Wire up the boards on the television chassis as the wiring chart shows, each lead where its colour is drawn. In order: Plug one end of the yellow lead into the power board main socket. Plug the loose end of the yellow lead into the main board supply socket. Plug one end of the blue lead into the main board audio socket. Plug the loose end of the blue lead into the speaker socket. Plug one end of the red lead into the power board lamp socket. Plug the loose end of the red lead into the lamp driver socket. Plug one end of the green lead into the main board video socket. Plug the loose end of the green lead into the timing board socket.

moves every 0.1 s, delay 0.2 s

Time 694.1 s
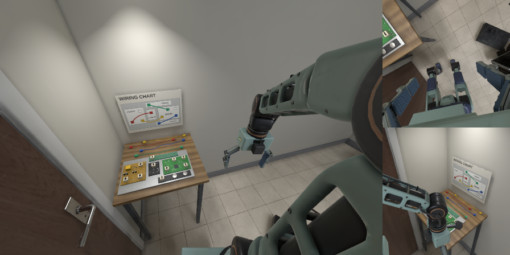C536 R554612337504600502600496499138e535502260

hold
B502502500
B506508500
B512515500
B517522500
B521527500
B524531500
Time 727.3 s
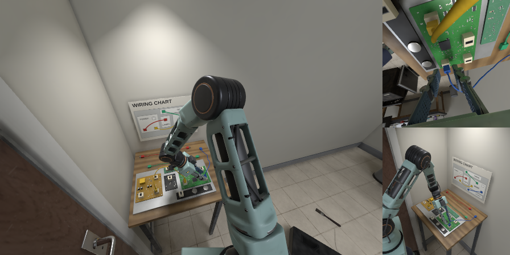C536 R513656355553583519473495596034e516525316

R493486512504513512500
R493489515504513512500
R494491518505513513500
R495493522505513513500
R497494524505513512500
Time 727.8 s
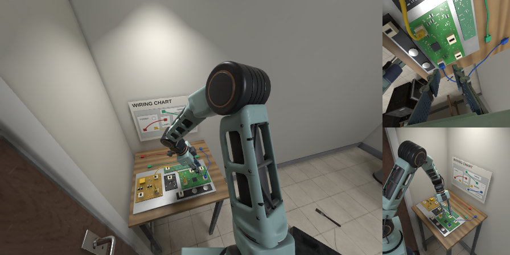C536 R508647360539591515497486599034e524520311

R499497526506513512500
R501499526506513513500
R503501526506513513500
R504502527507513512500
R505503528507513512500
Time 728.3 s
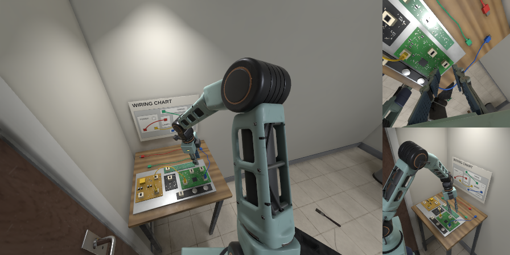C536 R507645375520596517526478594034e531520312

R506503527506512513500
R508504527506512513500
R509506526507513512500
R509507526507513512500
R509508526507512512500
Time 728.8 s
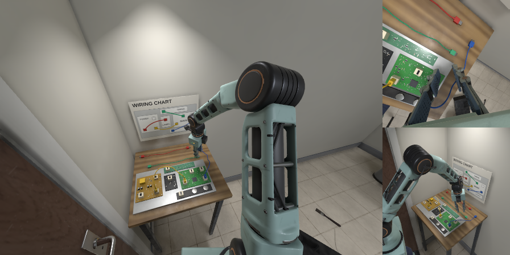C536 R510647390502597525553477582034e539522315

R510510526507513512500
R510511525507513512500
R511512524508513512500
R509513523508513511500
R507514521507513511500
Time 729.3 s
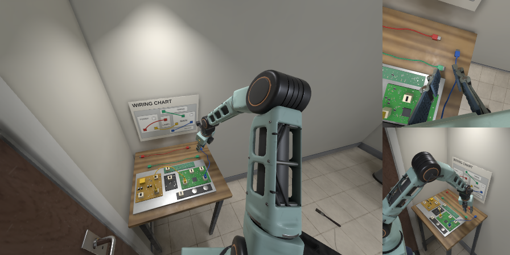C536 R515652405489592539576483562034e549528320

R506515519508513511500
R505516516508513510500
R501515511507512509500
R499513506506510507500
R500509503504507505500
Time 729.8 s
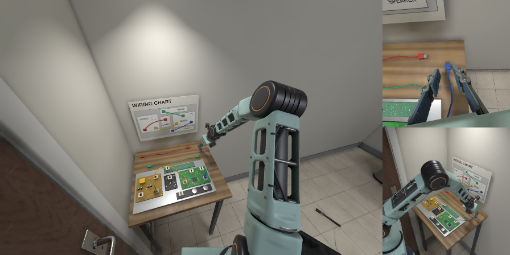C536 R519659415483583553591492542034e551534325

hold
hold
hold
hold
R498507502
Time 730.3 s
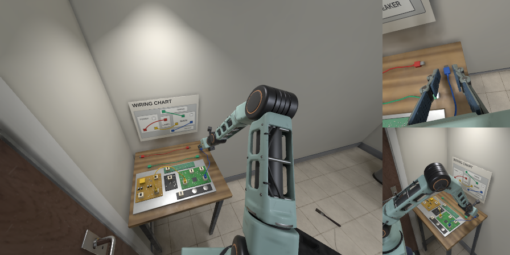C536 R519663417482578560595497531034e550537327

R497514504499501499500
R497517505
R497513505
R499508502
hold
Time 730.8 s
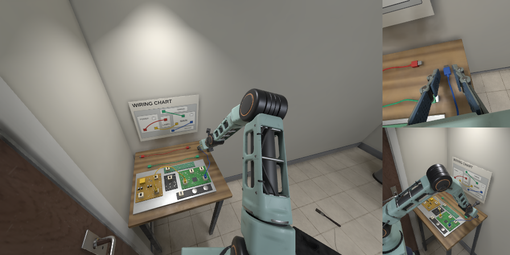C536 R518669419484579559595497531034e548541331

R500500500
hold
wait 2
R500500500499500500466
hold
hold
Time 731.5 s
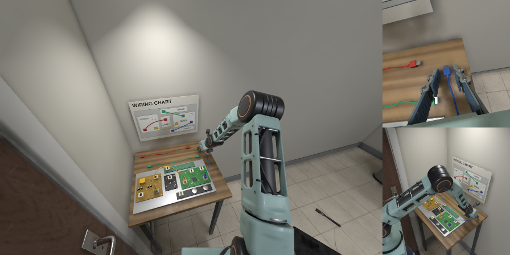C536 R517670419484579559595497531034e547542332

hold
hold
hold
R500498499500498499500
R500494498498496496500
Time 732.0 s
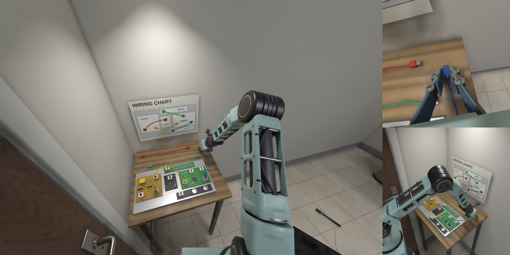C536 R517670419484579559595497531017e547542332

R497491494496493492500
R493489487495491489500
R493489479495490487500
R492488472494489486500
R491487468494489487500
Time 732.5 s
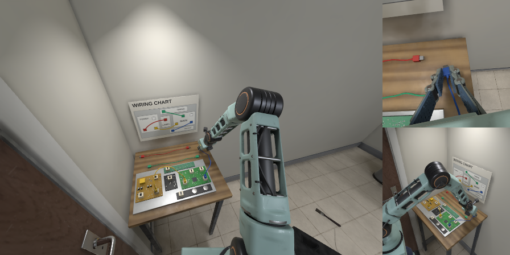C536 R515666415488584552590487542017e539535327

R492487463494489487500
R493488460494488487500
R494489459494488487500
R496491458494489487500
R497492457494489487500
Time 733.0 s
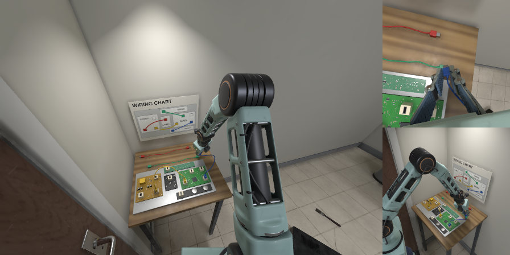C536 R511659395499591542573472563017e525523315

R497492457494488487500e484486476
R496491456493488487500e488487476
R496492457493488487500e488489477
R495492459494488487500e489490478
R493493461494489487500e490492481
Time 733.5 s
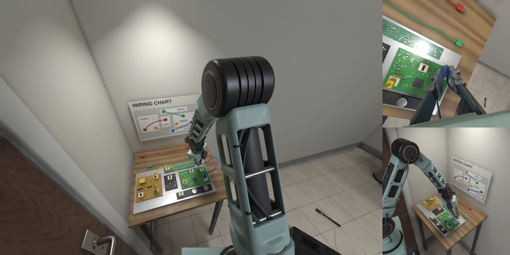C536 R509654371513593533548465580017e516515301

R491494463493489487500e490495485
R489496466493489487500e488498489
R487497469493489488500e487500492
R484499472493489487500
R481500474493489487500
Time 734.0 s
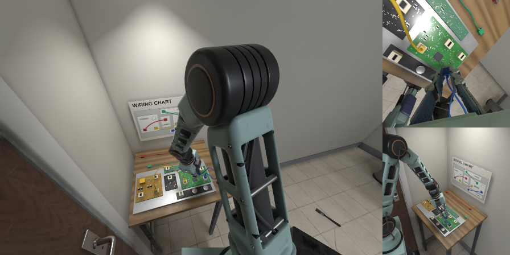C536 R505651350529592528520466592017e509512293

R477501477493489487500
R476503479492490487500
R475506484493491486500
R474508488493491486500
R474511491493490486500
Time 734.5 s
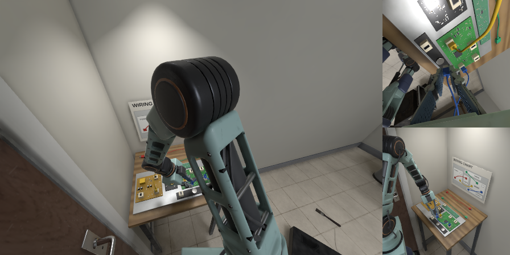C536 R494652337546585523494477597017e496519295

R476513494494491487500
R482512496495492488500
R489510497496494490500
R495507499497496494500
hold
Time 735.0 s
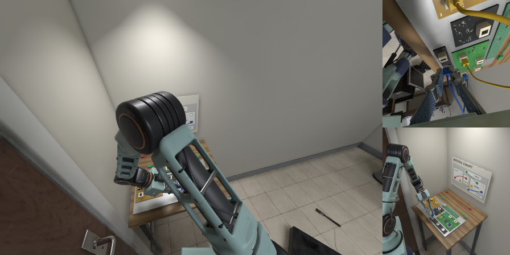C536 R482658333563574523474493596017e479534300

hold
R500500500500500500500
hold
hold
R500503500
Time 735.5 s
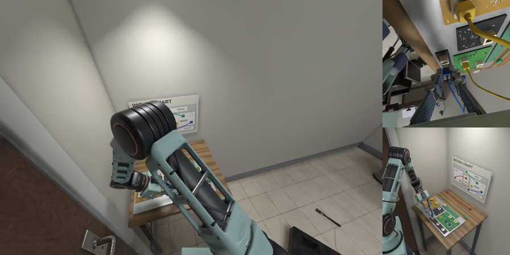C536 R481659333566572523471496596017e478535301

R500506500501500499500
R500508500
R500510500
R501512500
R502514500
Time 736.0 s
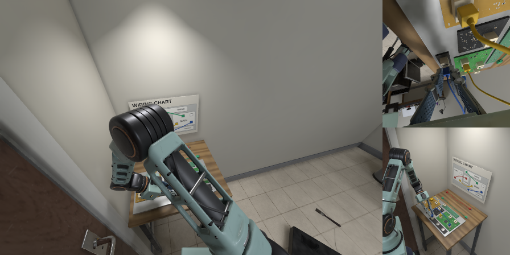C536 R481662333567571524471495596017e476538301

R503511501
R502508500
R501504500
R499501500
R499500500
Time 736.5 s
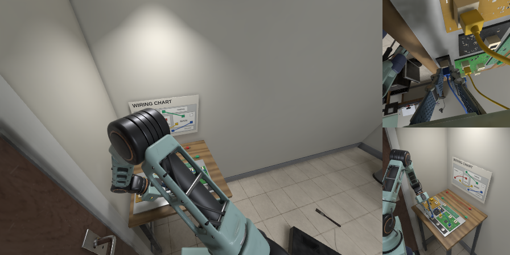C536 R481664333567570524471495596017e474540302

hold
hold
R499500500500500501517
hold
hold
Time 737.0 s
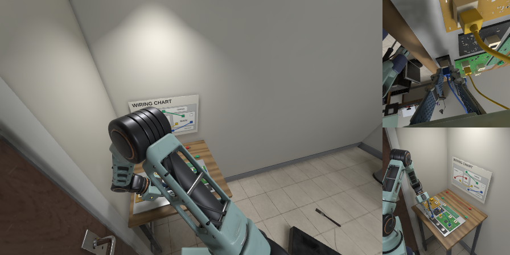C536 R481663333567571524471495596017e475539302

hold
hold
hold
R499494500
R497483500
R496472499
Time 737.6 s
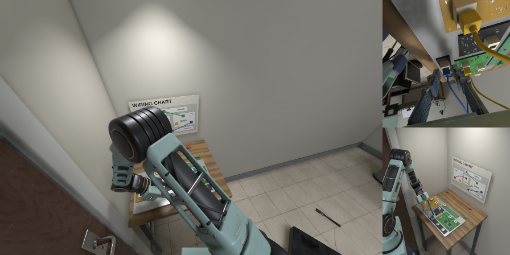C536 R481663333566571524471495596034e476538301

R496464499499499502500
R499456500499498503500
R505450503499497504500
R510451511499497504500
R513456522499496503500
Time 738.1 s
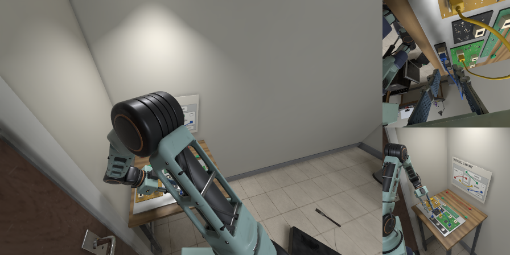C536 R480644333563574525469495595034e488523294

R513469535500496501500
R511485547500496499500
R506502553501497498500
R501513552501497497500
R497519551502497496500
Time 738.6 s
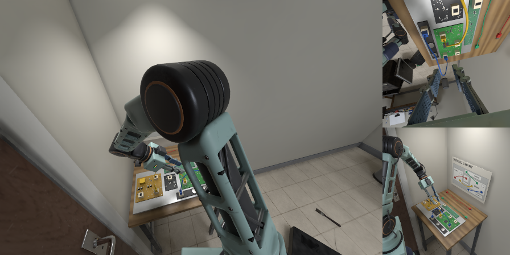C536 R486627350558577528462495592034e497519296

R493522552502497496500
R492524551502497496500
R494526550503497496500
R495527549503497496500
R495528549503497495500
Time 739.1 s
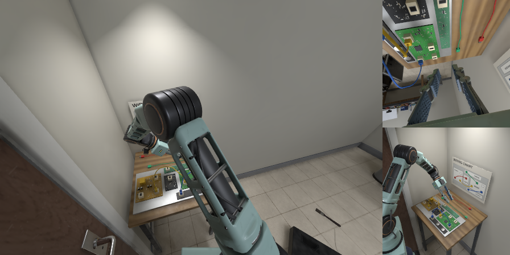C536 R484638378562572532458496591034e488537312

R495529549504497495500
R497529548504497494500
R500529547504497493500
R504531548505497492500
R508531541505497492500
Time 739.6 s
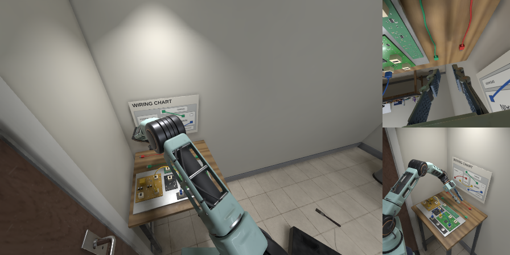C536 R482652405568563537455497589034e480567326

R509529526504497493500
R507521514504497495500
R502510506
hold
hold
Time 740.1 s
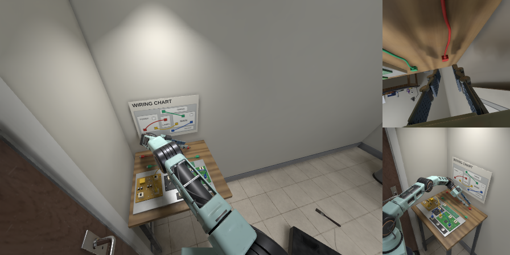C536 R487666420574552543452497588034e479592330

hold
R503508501
R506515503500499499500
R508516504
R506513504
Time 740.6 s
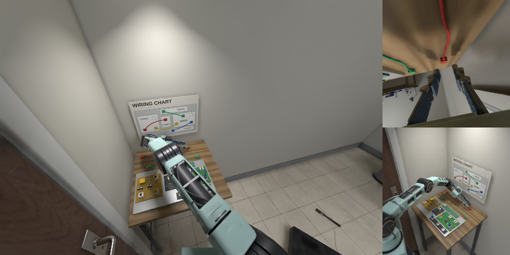C536 R487668421574552544451497587034e479594330

R504508502
hold
hold
hold
R500500500500500500466
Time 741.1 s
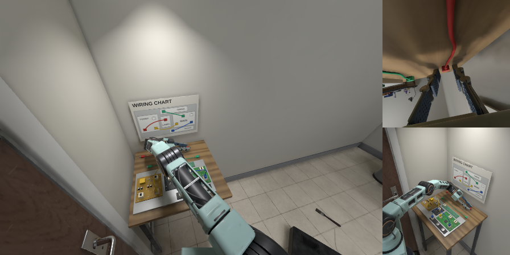C536 R489673422574551544450497587034e480597330

hold
hold
hold
hold
hold
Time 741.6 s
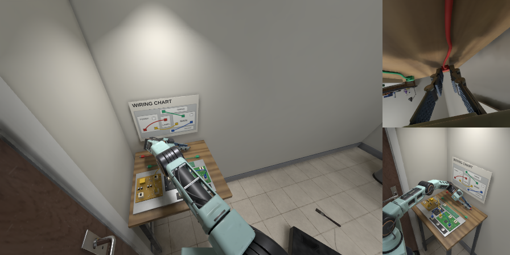C536 R489673422574551544450497587017e480597330

R500499500499500501500
R500491498498500505500
R501481494496499509500
R498470485494499513500
R495464475493500516500
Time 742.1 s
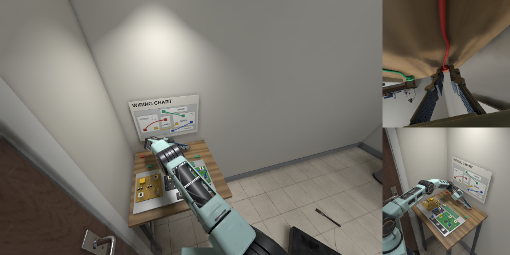C536 R490670421571555544450496586017e481585331

R492463467493501518500
R490465462492501518500
R485468461492501517500
R482471461492502517500
R477475462492502517500
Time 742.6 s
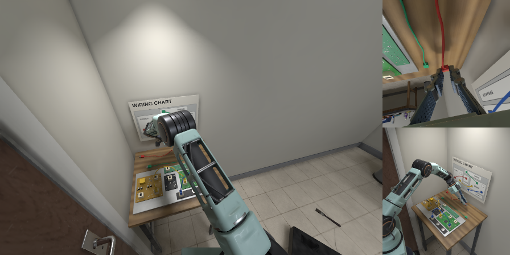C536 R485651405549579537451491586017e494544323

R472478462493502518500
R467481462493502518500
R465483462492501518500
R464488464492501518500
R463494464493502518500
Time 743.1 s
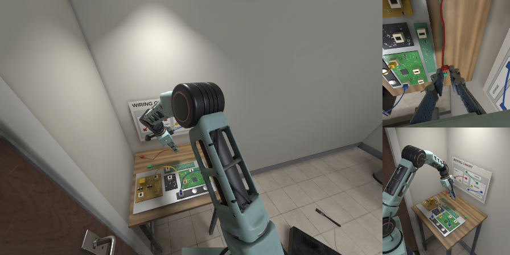C536 R470638384521595525457486589017e506526313

R462500461493502518500
R464504460493502517500
R465509458493502518500
R468513456493502518500
R473518454493502517500
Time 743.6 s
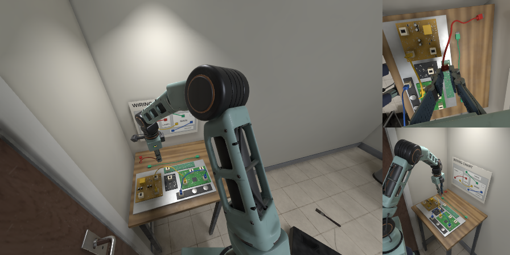C536 R451637362490599513465484592017e513520308

R477524453493502517500
R482528457493502517500
R487531462493502517500
R492530474494501515500
R496525486495501512500
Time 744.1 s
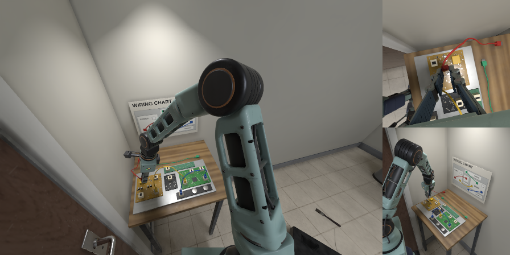C536 R438649338460592503473485595017e520522313

R498514495497501507500
hold
R500501499
hold
hold
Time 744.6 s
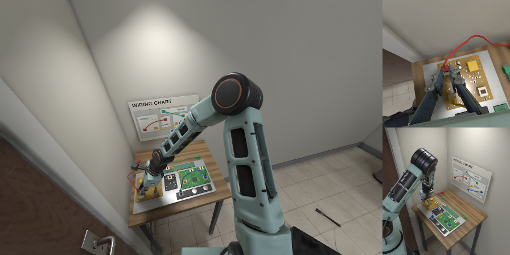C536 R437657332448585499477487596017e526529322

R500502502497500499500
R500504502495501499500
R500509502
R501513500
R499515500
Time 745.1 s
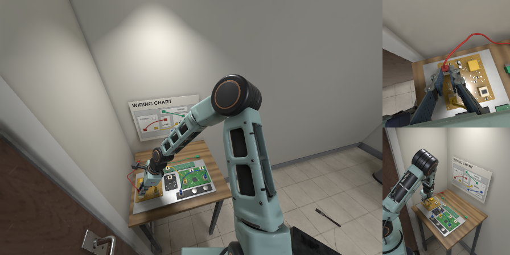C536 R437658333448586496478491597017e527532324

R498517500
R498514500
R498510500
R499506500500500498500
R500501500
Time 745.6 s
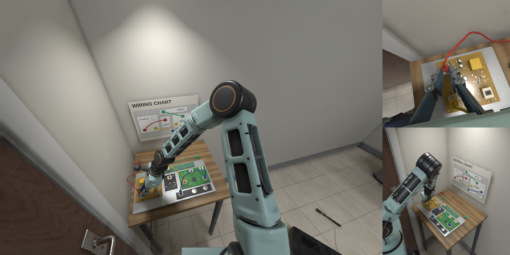C536 R436662333447585495478491597017e526535328

hold
R500501500
hold
hold
R500501500500500500517
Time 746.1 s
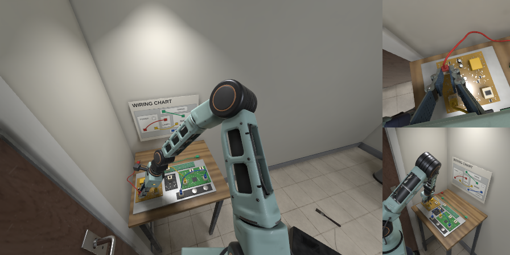C536 R437662333448585495478492597017e526534326

hold
hold
R500500500
hold
hold
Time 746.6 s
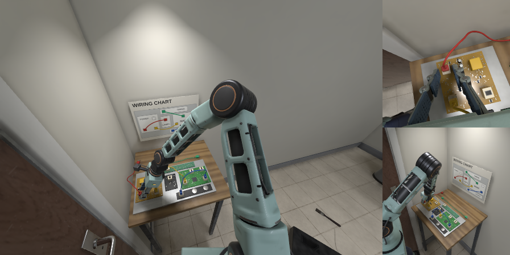C536 R437662333448585495478492597034e526534327

R502494501
R505483502
R508476502501499499500
R509474501503497498500
R507476502506495497500
R503479505509491495500
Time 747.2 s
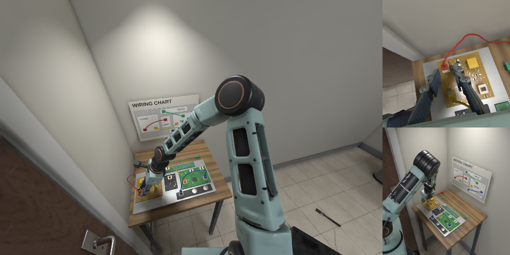C536 R439655333449586496476491597034e530527321

R500483509512488493500
R498487512512488493500
R497489514512488494500
R496491516512488494500
R495493517512487494500
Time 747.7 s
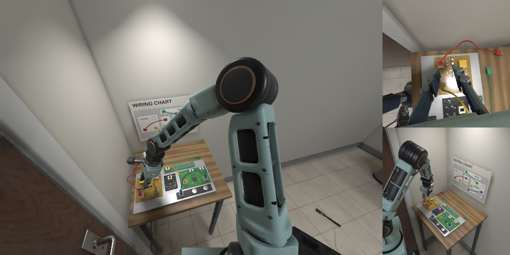C536 R441645338458591504457476587034e524519310

R494495518512487494500
R494498518511487494500
R492499519511487494500
R491501519511488494500
R490502519512487494500
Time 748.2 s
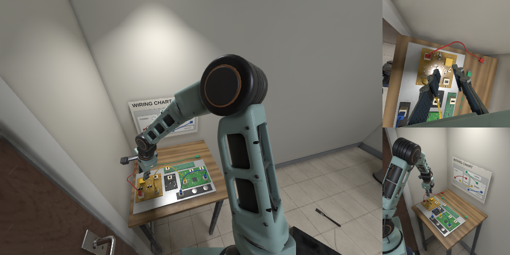C536 R438643348466593515434465567034e516519307

R489504519511486494500
R489505520511487494500
R488505520511487494500
R487506519512487494500
R486508520512487494500
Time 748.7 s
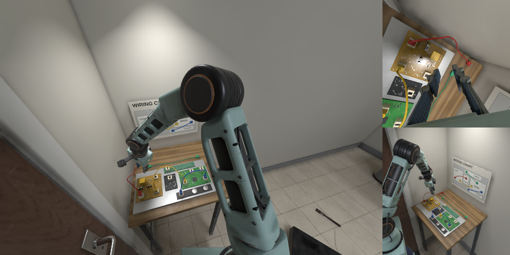C536 R432645358472592526416463540034e506523308

R485510519511487494500
R484511519511487494500
R484511518512487494500
R484511517512487494500
R484513517512487494500
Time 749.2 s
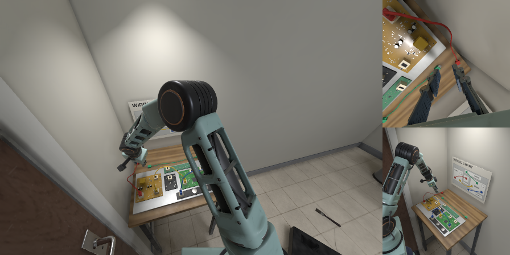C536 R425650369475589538405469510034e494529309

R485514517512488494500
R485515515513489494500
R485516514513489494500
R488517513513489494500
R491516511512490494500
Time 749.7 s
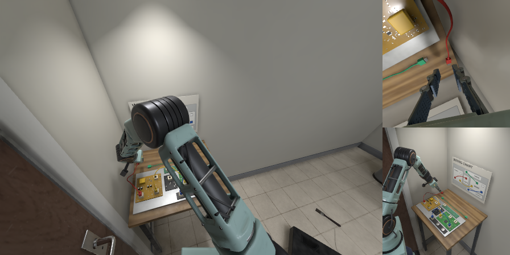C536 R416658379474582552404482481034e479538305

R493514507510492495500
R496508505507496497500
R500503502
R501501500501500500500
hold
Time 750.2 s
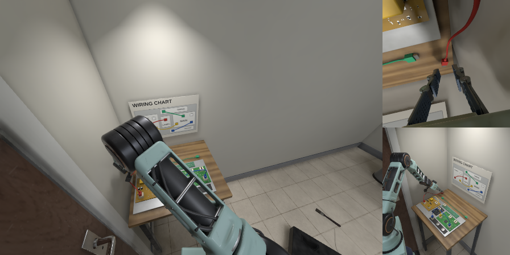C536 R412664384473574562406495465034e469545301

hold
R499508503499500500500
R497515506498501500500
R497518506497501500500
R498515505
